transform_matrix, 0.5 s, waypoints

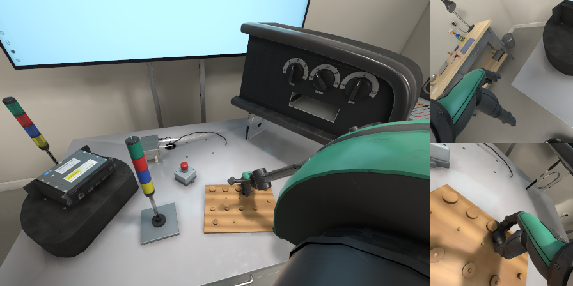R 378 -530 785, 0 0 -100, 78 -63 0, 29, tips 15 26 124, 24 71 125, 7 70 125, -10 40 59, -21 40 54. L 449 280 1018, -1 0 -100, -82 -57 1, 96, tips 15 12 123, 21 -106 124, 4 -106 125, -13 -107 122, -28 -104 102. Base. Head -42 38. Camera 67 -57 1487, 58 -53 -62, -67 -74 0
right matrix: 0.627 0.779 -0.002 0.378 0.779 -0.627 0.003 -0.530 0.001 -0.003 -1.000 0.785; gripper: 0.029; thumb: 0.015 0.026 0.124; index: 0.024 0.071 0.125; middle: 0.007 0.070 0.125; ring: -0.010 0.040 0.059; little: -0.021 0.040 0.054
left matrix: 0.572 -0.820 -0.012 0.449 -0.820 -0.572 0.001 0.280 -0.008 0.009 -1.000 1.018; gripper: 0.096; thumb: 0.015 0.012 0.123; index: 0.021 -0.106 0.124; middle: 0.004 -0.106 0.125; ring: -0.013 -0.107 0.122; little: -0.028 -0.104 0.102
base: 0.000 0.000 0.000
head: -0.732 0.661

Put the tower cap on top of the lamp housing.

right matrix: 0.428 0.904 -0.005 0.392 0.904 -0.428 0.001 -0.505 -0.001 -0.005 -1.000 0.839; gripper: 0.015; thumb: 0.016 0.037 0.121; index: 0.023 0.063 0.123; middle: 0.006 0.064 0.123; ring: -0.011 0.042 0.056; little: -0.021 0.041 0.052
